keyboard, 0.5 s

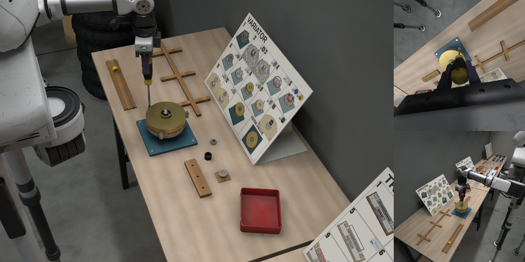R -128 900 1137, -1 100 0, -2 0 100, 31. Base. Camera 1982, 2 72 70, 100 -3 0

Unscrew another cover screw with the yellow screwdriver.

> a1 s3 q63 x31
